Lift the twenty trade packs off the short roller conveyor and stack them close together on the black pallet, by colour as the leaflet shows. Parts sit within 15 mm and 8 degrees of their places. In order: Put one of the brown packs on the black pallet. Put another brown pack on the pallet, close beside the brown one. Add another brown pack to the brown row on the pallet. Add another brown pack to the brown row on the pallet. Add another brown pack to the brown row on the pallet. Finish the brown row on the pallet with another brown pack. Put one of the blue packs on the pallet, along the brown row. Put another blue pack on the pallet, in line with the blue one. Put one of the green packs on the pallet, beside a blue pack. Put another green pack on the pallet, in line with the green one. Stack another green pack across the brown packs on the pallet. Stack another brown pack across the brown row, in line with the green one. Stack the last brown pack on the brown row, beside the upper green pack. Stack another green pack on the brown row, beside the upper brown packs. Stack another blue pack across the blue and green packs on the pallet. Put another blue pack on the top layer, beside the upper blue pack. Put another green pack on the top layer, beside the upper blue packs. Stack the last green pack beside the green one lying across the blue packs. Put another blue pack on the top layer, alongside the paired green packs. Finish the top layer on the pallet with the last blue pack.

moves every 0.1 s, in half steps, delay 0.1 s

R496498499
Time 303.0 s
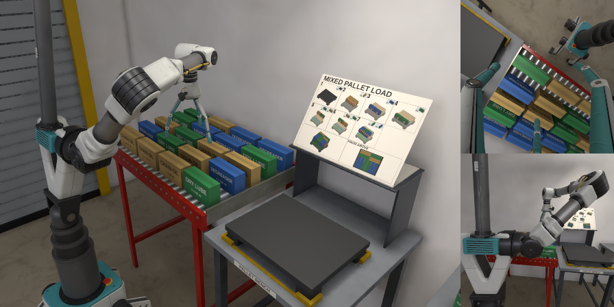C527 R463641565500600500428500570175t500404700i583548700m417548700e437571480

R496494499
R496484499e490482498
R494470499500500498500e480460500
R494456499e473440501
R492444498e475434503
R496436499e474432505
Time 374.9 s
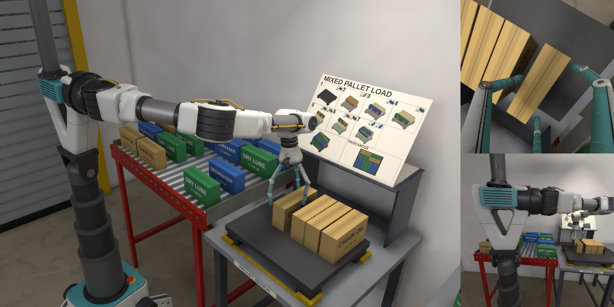C527 R558687525517597481437525573131t500459703i576544700m424544700e489590475

R493498505467502473500
R497498504468502475500
R500498498472502478500e518496543
R507498487481500486500
R515496479
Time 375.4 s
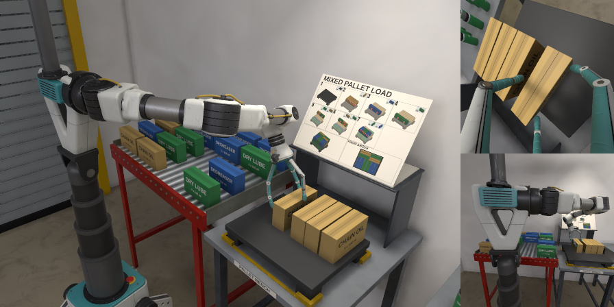C527 R559687524534585460445553565131t500459703i576544700m424544700e492589483

R520496472496500497500i499499500
R520498472i499498500m500499500
R512498482i498497500m500498500
Rm500497500
R493494505m500497500
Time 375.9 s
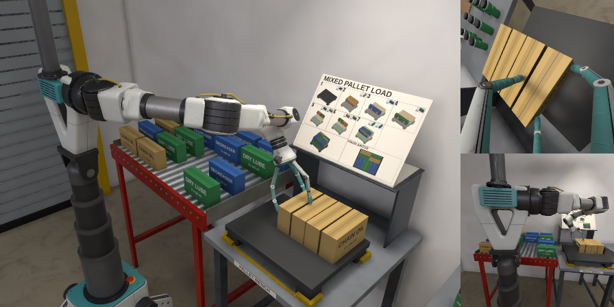C527 R563687520536583458446556563131t500459703i575543699m424544699e492589481

R485490511i500499500
R485490513
Ri501501500m500501500
Rm500502500
hold
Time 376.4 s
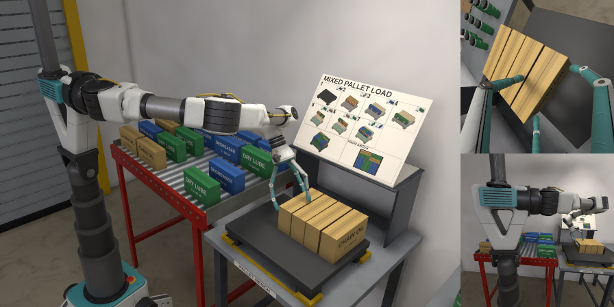C527 R561686521536583457446556563130t500459703i575543699m424542699e492589482

Ri500501500
R496494501t500484496i497499500m503499500
R493480505i492496500m508496500
R487464512i489494500m511494500
R475446519504498503500i489494500m511494500
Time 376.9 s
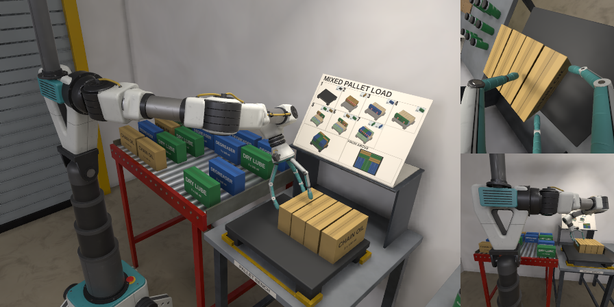C527 R561683522536583458446556563130t500444699i568539699m432539699e492589481

R463436529509498508500t500499500i489494500m511494500
R445442539515496515500i489494500m511494500
R431458547522494523500i489494500m511494500
R421478555527492528500t500503500i497498500m503498500
R414490558530490531500t500513499i487492500m513492500
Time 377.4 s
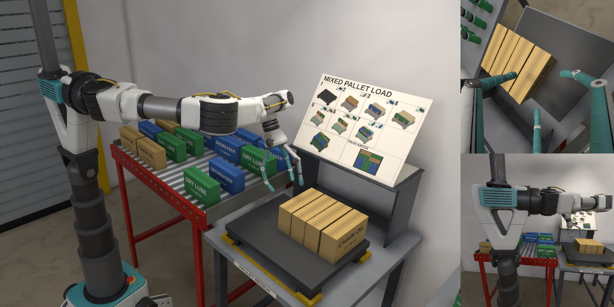C527 R548674532527591469438541567106t500443699i553531699m447531699e489587476

R410496559534490532500t500499500i497498500m503498500
R410498559535490530500
R407498562533488529500e487502475
R404500566529484527500t500498500
R399500571522478521500
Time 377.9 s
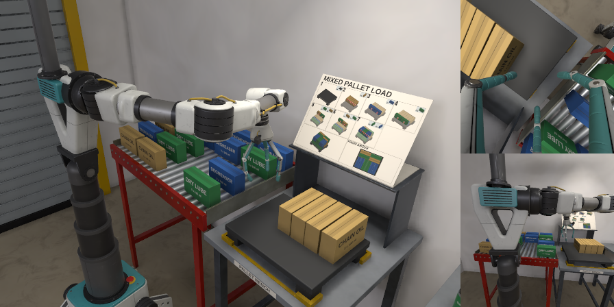C527 R528674547507600494426509566102t500443699i549528699m450528699e487588471

R393500573516472513500
R388500577507468508500
R385500578504466503500
R385502580500464502500
R385502580500462502500
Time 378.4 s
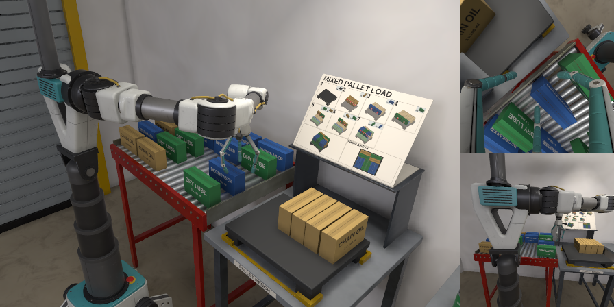C527 R504675564502600501412501547102t500443699i549528699m450528699e490588477

R387502580500462500500
R387502580500462500500
R385502580500464500500
R385502578500464500500
R385500578500464500500
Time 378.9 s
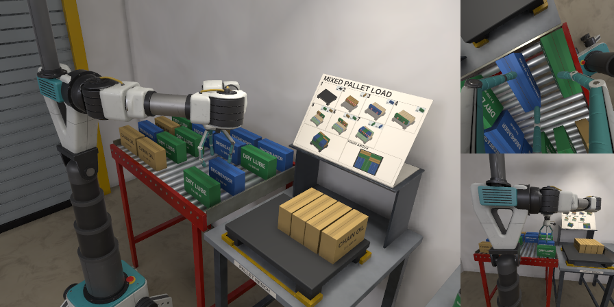C527 R479676582502600501402502521102t500443699i549528699m450528699e496589496

R385502578500462500500
R385502580500462502500
R385502580500462502500
R385500580500464500500
R385502580502464500500
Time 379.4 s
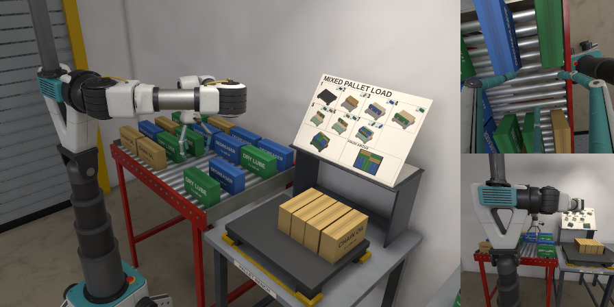C527 R455677599501600501400502492102t500443699i549528699m450528699e497591524

R385502580502464500500
R387502579500462500500
R387500579500462500500e456436642
R385502578500462500500e446432638
R387500580502464500500
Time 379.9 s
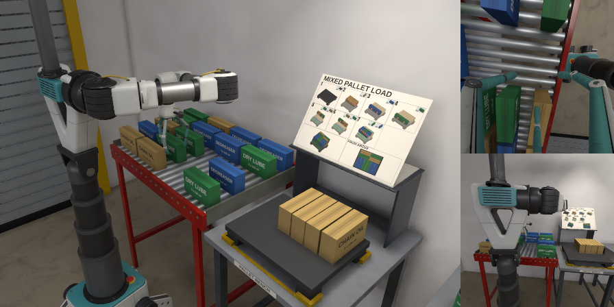C527 R430678617502600501407502464102t500443699i549528699m450528699e489585556

R385502578500464500500
R390502577500464500500
R395502572500466500500
R412502559502472500500
R431500545502478500500
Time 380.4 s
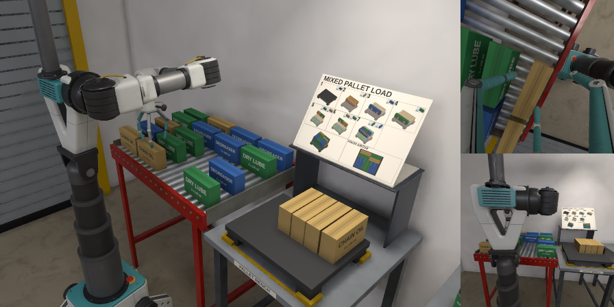C527 R407679634502600500419501441102t500443699i549528699m450528699e473586580

R460500526
hold
R493498503502498500500
hold
hold
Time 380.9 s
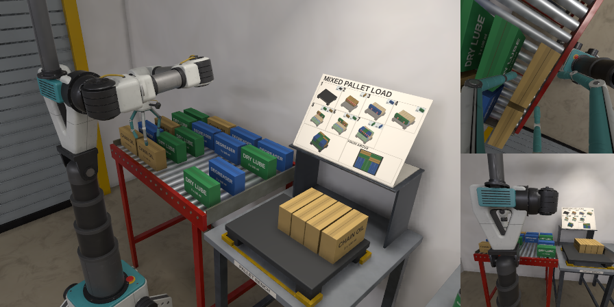C527 R402679637501600501423502437102t500443699i549528699m450528699e470587584

hold
hold
R498500500
R500502500
hold
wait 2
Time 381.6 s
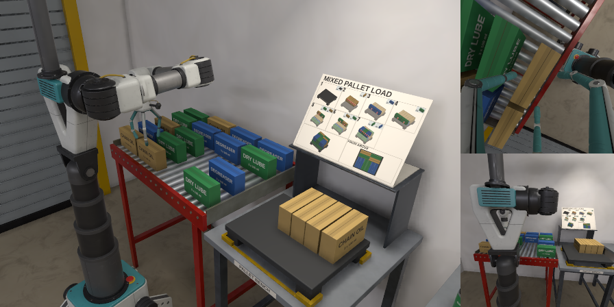C527 R402679637501600501423502437102t500443699i549528699m450528699e470587583

R496518499
R498540498498500500500
R498560498
R500564500
R500556502
R502544502
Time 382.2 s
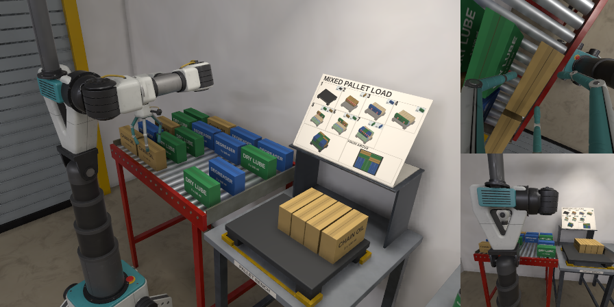C527 R403689637501600500423501437102t500443699i549528699m450528699e469594584

R502524502
R500510502
hold
hold
hold
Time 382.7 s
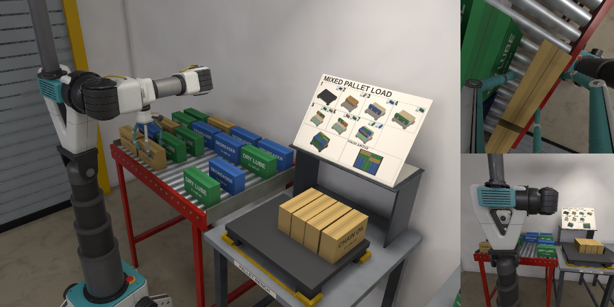C527 R403694637501600501423501437102t500443699i549528699m450528699e469596584

Rt500517500i491495500m509495500
Rt500511502
Rt500510502
Rt500509502
Rt500512501
Rt500513500
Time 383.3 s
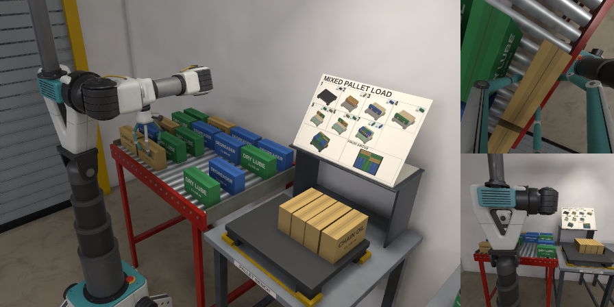C527 R403694637501600501423501437079t500458702i541524699m459524699e469596584

Rt500514499
Ri499496500m502496500
Ri499493500m502493500
Ri499489500m503490500
Ri498487500m503487500
Ri498485500m504485500
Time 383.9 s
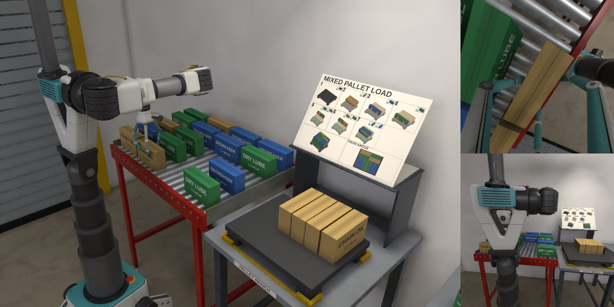C527 R403694637501600501423501437077t500462703i541525700m459526700e469596584

hold
R498494500
R500472502e505478497
R500442502
R498414502
